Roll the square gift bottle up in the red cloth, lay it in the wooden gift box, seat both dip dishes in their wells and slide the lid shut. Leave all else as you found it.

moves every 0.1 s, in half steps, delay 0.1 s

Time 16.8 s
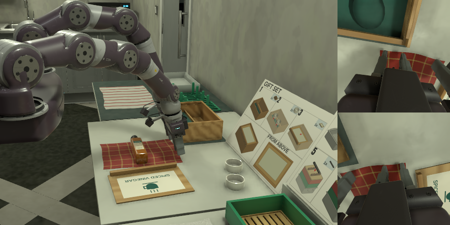C521 R507659554520598505526500403032e461561507 L500661585521598505525499403033e456543568

R497520497 L497518497
hold
L497506497500500500497
L497506497499500501496
hold
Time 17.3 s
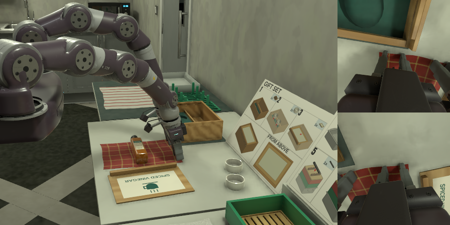C521 R507664554521598506526500403032e460567507 L500665585521598505525500403031e456547568

hold
R497506497500500500490 L497506494500500500493
R496506498500500500490 L497506494500500500490
R496506498499500501492 L497506494500500500490
R497506500499500501490 L497506494499500501490
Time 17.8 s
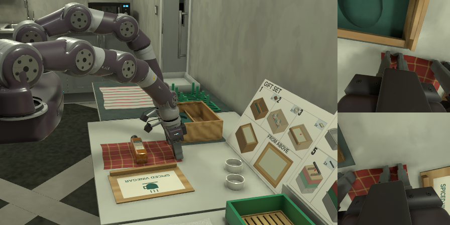C521 R507664555521598506526500403022e460567507 L500665585521598505525500403020e456547568

R497506500500500500494 L497506494499500501495
R497506500500500500494 L497506494500500500495
R496506498 L499506493
R497506497
R497506497500500500495 L497506494
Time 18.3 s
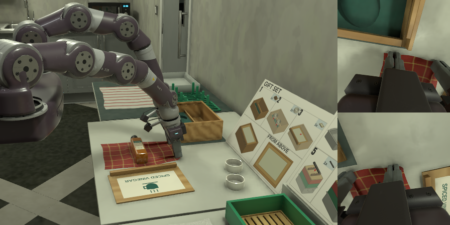C521 R506664556520598506526500403005e460568507 L500665584521598505525500403007e457547567

hold
hold
hold
R485470492507500505500 L483470494501498501500
R471434489514500509500 L468434489503498503500
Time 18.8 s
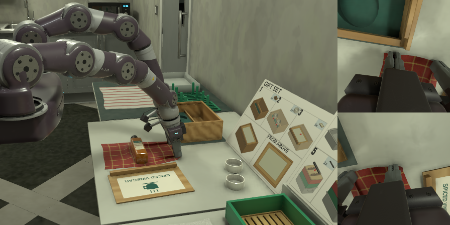C521 R506664556520598506526501404002e460568507 L500665583521598505525500403007e457547567

R457410485515498511500 L458412487504500502500
R443416479512498510500 L443416482504500502500
R429432479507500507500 L429432479504500502500
R419448477503500506500 L420450478
R413462477 L413464479
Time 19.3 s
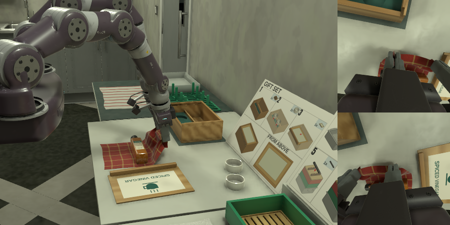C521 R492645552514598517526513404002e458538505 L486646579520598508526503403007e451525564

R410472476501498504500 L410474476
R410490476 L412490475501500501500
R415508475501500504500 L415510475
R426524479501500504500 L426526479
R436536483 L438536483500498503500
